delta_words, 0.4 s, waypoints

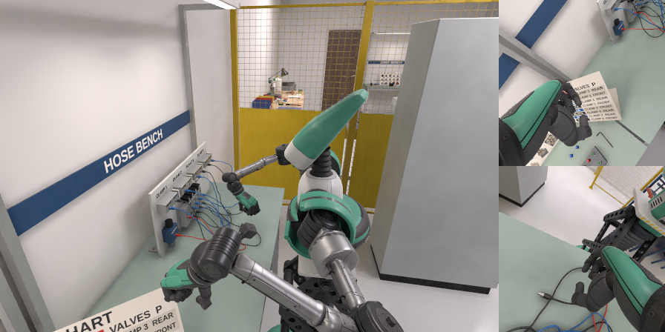R -7 778 1188, -7 99 13, 93 11 -35, 11, tips 17 27 106, 18 64 107, 6 43 74, -10 40 66, -21 39 60. L -124 506 439, 0 100 0, 81 0 -59, 10, tips 18 -29 106, 18 -65 107, 6 -43 74, -10 -40 65, -21 -39 59. Base. Camera 886, 0 40 92, 100 1 0

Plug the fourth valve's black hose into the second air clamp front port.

R right 3 down 34 tipaway 5 ccw 24 tipright 7 close 1t500501500i500501500m500500500r500500500l500500500 L right 0t500501500i500500500m500500500r500500500l500500500 B500500500
